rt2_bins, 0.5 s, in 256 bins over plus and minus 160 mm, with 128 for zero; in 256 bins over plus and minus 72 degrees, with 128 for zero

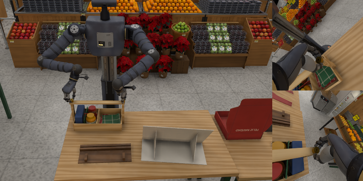R 453 -225 220, 0 0 -100, 84 -54 0, 23, tips 13 27 123, 24 65 126, 5 63 124, -10 43 56, -22 42 51. L 449 144 220, 0 0 -100, 99 -15 0, 24, tips 17 -26 125, 25 -64 126, 6 -65 126, -10 -43 56, -22 -42 51. Base. Camera 1832 193 1231, -83 3 -56, 1 100 2

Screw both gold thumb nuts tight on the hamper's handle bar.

0 128 128 128 128 128 128 148 128 122 128 128 134 128 128 136 129 128 126 132 127 128 130 128 128 128 128 128 128 146 127 133 127 127 120 127 128 122 128 128 129 133 128 129 132 128 128 128
